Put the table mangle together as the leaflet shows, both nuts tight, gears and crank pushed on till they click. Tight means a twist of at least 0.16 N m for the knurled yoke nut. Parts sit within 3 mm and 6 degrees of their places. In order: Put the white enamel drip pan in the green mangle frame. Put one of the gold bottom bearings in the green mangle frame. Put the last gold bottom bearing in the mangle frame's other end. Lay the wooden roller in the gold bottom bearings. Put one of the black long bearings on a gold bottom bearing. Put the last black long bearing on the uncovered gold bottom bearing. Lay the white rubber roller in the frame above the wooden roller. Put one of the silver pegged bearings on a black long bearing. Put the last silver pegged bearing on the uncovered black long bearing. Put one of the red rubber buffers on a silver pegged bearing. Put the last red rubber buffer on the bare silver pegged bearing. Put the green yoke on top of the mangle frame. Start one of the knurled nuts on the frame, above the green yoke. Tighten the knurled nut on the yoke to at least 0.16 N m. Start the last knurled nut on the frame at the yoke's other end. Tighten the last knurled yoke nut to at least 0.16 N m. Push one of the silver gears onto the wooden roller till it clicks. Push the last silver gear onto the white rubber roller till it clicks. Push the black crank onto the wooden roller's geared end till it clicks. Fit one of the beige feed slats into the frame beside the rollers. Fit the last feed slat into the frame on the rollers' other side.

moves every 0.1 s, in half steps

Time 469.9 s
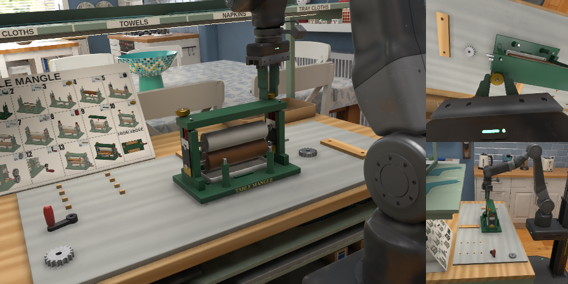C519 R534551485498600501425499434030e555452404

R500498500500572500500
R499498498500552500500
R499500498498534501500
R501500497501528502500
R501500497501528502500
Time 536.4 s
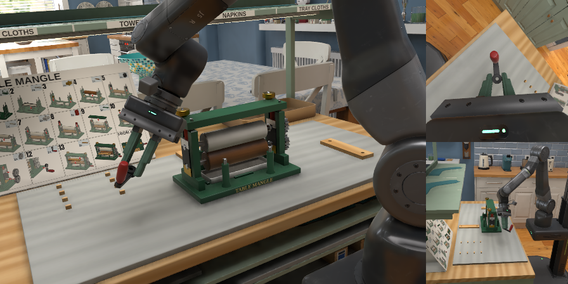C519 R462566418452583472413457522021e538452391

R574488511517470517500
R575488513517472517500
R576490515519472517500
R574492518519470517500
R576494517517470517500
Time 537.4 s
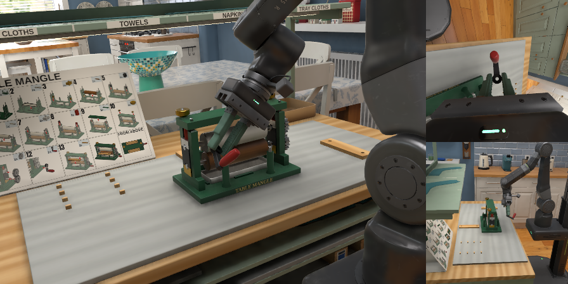C519 R503562427441575470437434460021e560447388

R574500535519472518500
R574502541521474518500
R575506547523476517500
R575510549524476519500
R577506549522476520500
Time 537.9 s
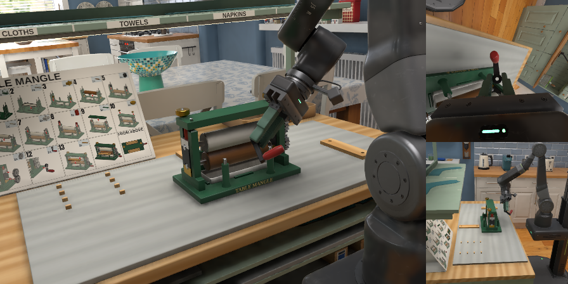C519 R523564439435569470461435434021e564449397

R577502549522476520500
R576502547524476519500
R575504547524476519500
R576504547523476517500
R576504545523476517500
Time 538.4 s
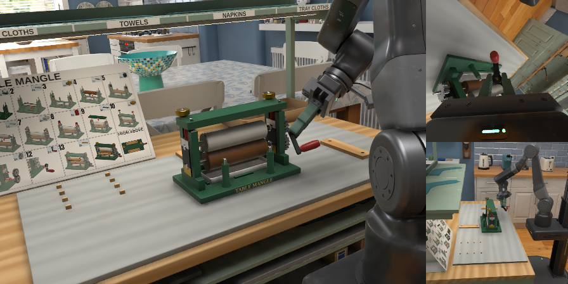C519 R544564452429564469489447416021e571453411

R573506544524476519500
R571508542522476520500
R558510547522476520500
R543514555524476519500
R524522560524476519500
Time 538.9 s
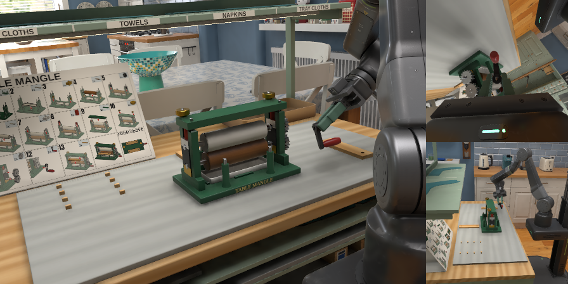C519 R560567466426557466518467407021e580461427

R506526564522476520500
R493526564522476520500
R490524561524478519500
R489522557522480520500
R489522553519482518500
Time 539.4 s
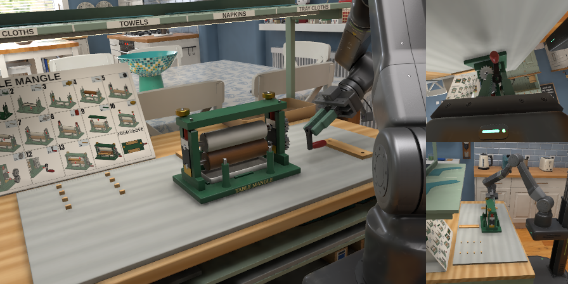C519 R558574483424551460542491409021e582474444

R485524541516486514500
R480524526512490509500
R472518510
R468512499503498501500
R472506493
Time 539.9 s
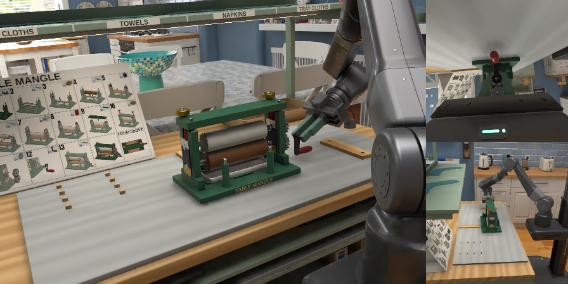C519 R552580488424549458548500412021e579481451

R478502493
R485500493
R492500495
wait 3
R499498496
hold
hold
R497498497
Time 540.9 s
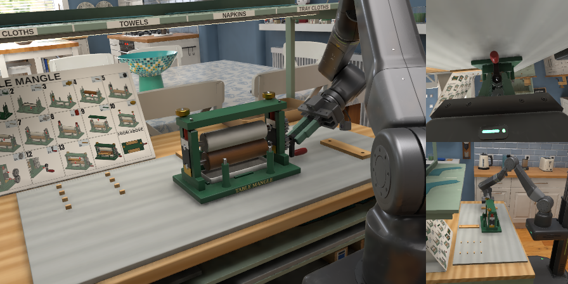C519 R549580487424549458548500412021e577480450

R492498495
R491498493
R494498494
R496498495
hold
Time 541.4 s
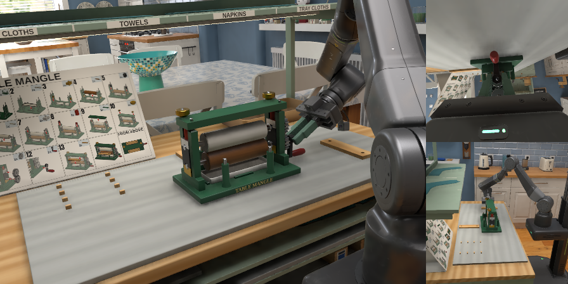C519 R547580486424549458548500412021e577480450

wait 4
R497500497
hold
hold
hold
R497498497
hold
R494500496
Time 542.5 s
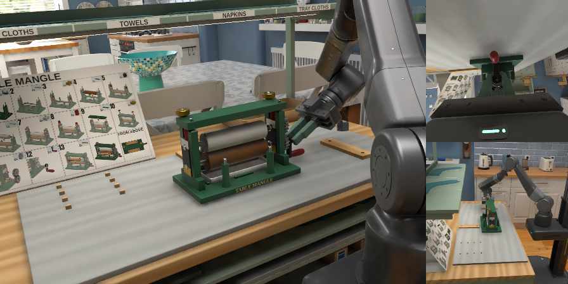C519 R547580486424549458548500412021e576480450

hold
R497500497
R497500497
R494500496
R492500495
R492500495
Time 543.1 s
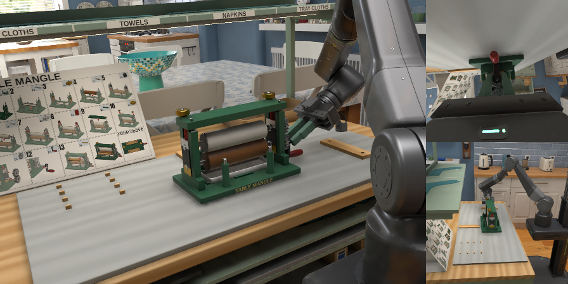C519 R546580485424549458548500412021e576480450

R494500496
R494498496
R494498496
R494500496
R494500496
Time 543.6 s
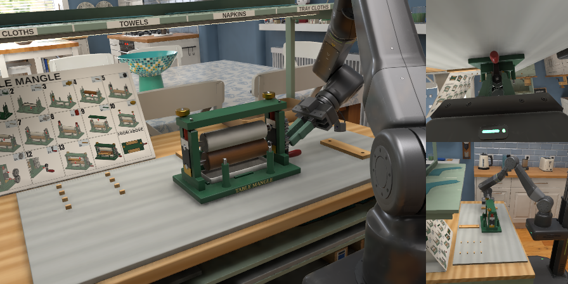C519 R545580485424549458548500412021e575479449

R492500496
R492500496
hold
R494500496
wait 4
R497500497
hold
hold
hold
R499500498
hold
hold
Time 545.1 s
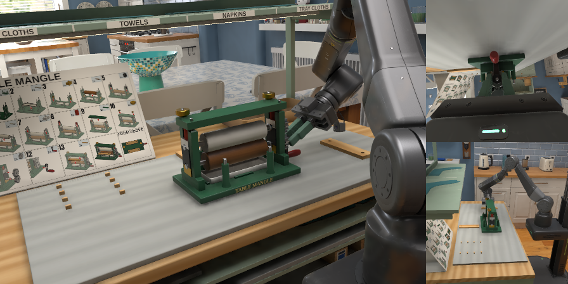C519 R544580485424549458548500412021e575479449

R502500499
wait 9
R499498498
hold
hold
hold
R499498498500500500517
hold
hold
hold
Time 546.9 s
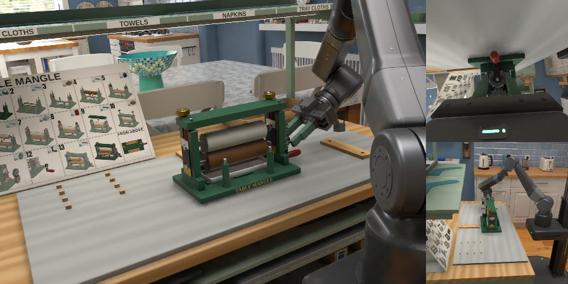C519 R544580485424549458548500412038e575479449

hold
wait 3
R506498500500500500504
R514494503502500499505
R522488509
R526480514500502500508
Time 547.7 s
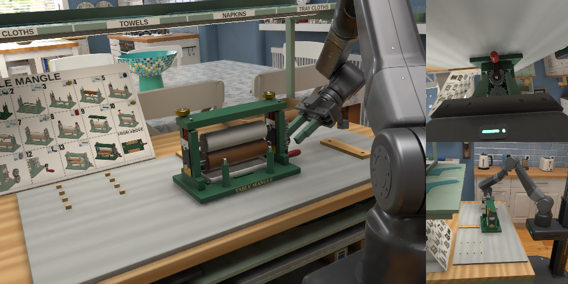C519 R548578486424550459548500412041e576479449

R531480516499506496500
R533482516497510492503
R530486513495516487500
R527492511496522482500
R527494511495526481500
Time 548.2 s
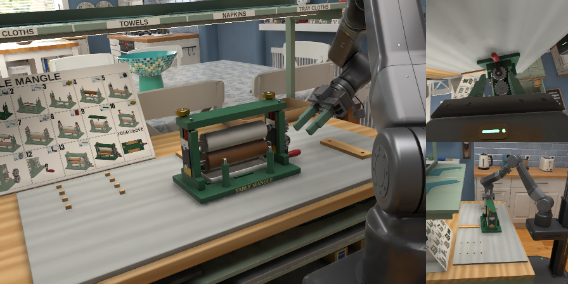C519 R556575491424557468534493406049e580476446

R527498511494528479504
R526498512494528477500
R525498510494530477500
R527496511494530477500
R527498511494528477504
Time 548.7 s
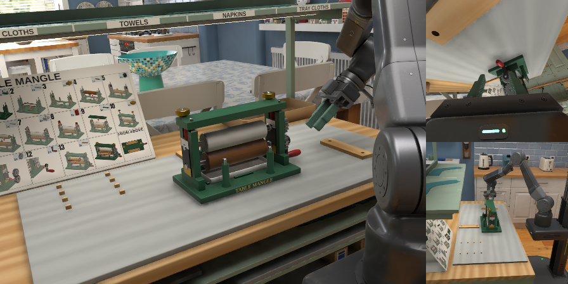C519 R564575494431570484505482402057e581470439

R528500513494528477500
R531500514494530477500
R533498514494530477500
R532498512494528477503
R527498509494528477500
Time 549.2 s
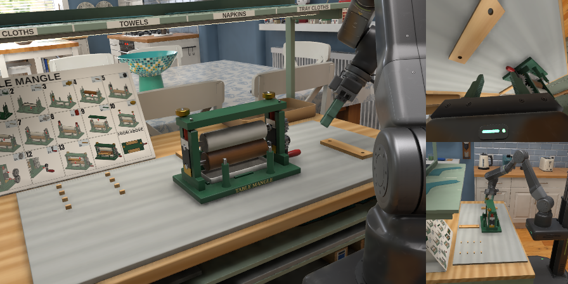C519 R572575498445583496474478406060e581466434

R524500508494528477500
R524504506494530477500
R523508504494530477500
R520510501494528477500
R520510503494528477500
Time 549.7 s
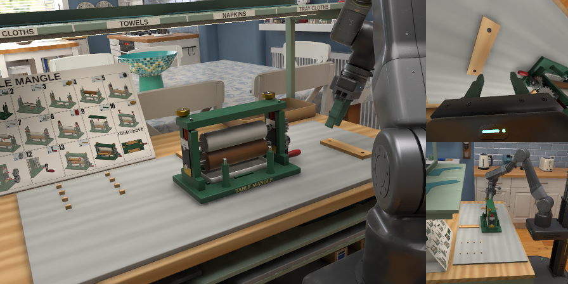C519 R579577500463593503446481418060e578463430

R520510503494528477500
R520510501494528477500
R520512501494530477500
R520512501494530477500
R520512501494528477500
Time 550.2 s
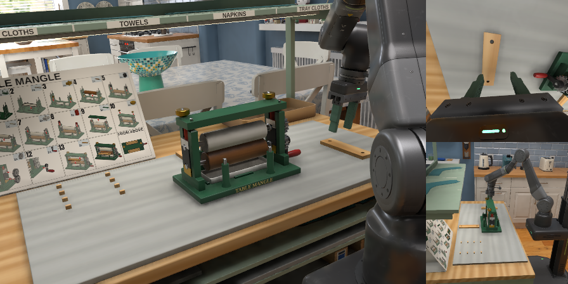C519 R584580501485599504423490438060e574463430

R519512500494528479500
R515516499495524481500
R512520498495520485500
R508524499496514489500
R506524498
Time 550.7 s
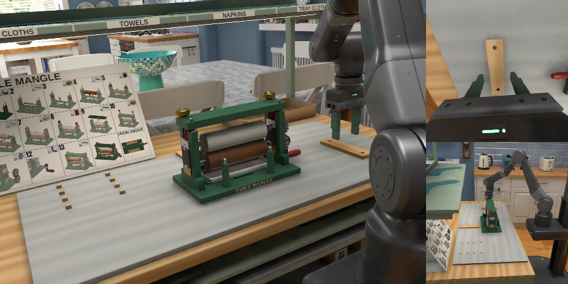C519 R588586502499600501412500453060e571466434

R503518497499502498500
R503512497
hold
R499500498
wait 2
R497500503502500499503
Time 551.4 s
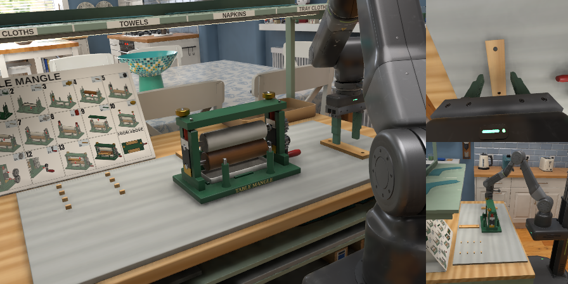C519 R588588502499600500411500453060e571467436

R495502508502500499496
R490506512
R486508516500500500494
R488510515
R489510510
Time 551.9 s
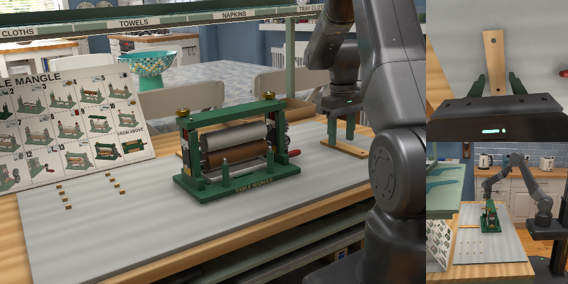C519 R586590506500600501411500454054e570469439

R493512505
R497514499
R499512498
R501506497
hold
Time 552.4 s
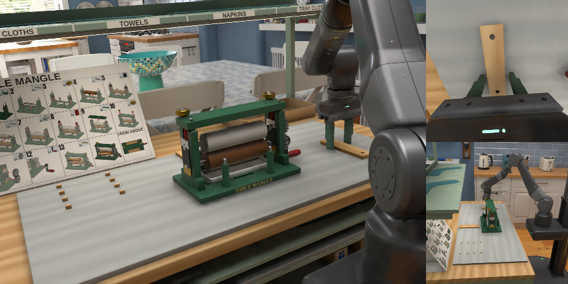C519 R585594507500600501411500453054e570471441

hold
R499498498
hold
R499498498500500500494
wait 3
R499498498500500500494
